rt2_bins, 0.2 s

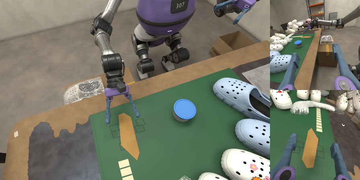R 687 -524 115, 82 -12 -57, -14 -99 0, 100. L 416 93 228, 20 -96 -19, -97 -22 11, 100. Camera 872 -514 601, -50 13 -86, 34 94 -5

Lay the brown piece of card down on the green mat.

1 128 128 128 128 128 128 0 128 128 128 128 128 128 0
